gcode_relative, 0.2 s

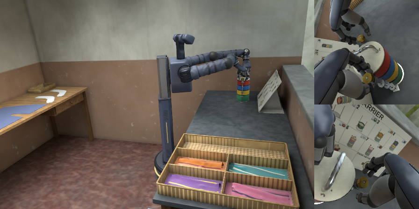R 597 56 1009, -1 -1 -100, 84 -54 0, 43, tips 15 18 125, 23 75 125, 6 76 125, -10 40 64, -22 39 56. L 652 185 1006, 0 0 -100, 24 97 0, 16, tips 14 -30 124, 23 -61 125, 5 -63 125, -10 -43 56, -22 -42 51. Base. Camera -105 -2141 1630, -4 94 -34, 100 1 -8

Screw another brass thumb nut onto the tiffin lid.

T1 G91 G1 X-0.1 Y1.0 Z0.7 A0.4 B0.3 C15.4 S42.9
T1 M100 (little) -0.2 -0.9 1.1
T2 G91 G1 X0.0 Y0.0 Z0.0 A0.0 B0.0 C0.0 S1.8
